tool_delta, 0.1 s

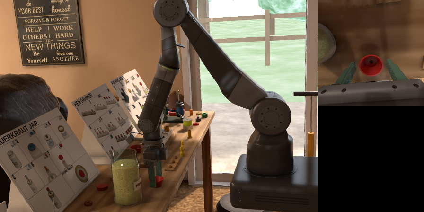R -50 583 1356, 0 100 0, 25 0 97, 74. Base. Camera 1409, -2 23 97, 100 7 0

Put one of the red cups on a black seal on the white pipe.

R501500500500500500475 B500500500
